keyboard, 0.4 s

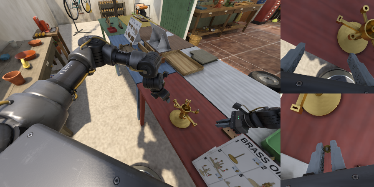R 452 565 262, -42 87 27, 55 0 83, 14. L 135 486 403, 38 87 30, 62 0 -79, 84. Base. Camera 699, 0 75 66, 100 0 0

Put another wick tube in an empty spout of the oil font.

R> a86 r26 w19 q12 x14
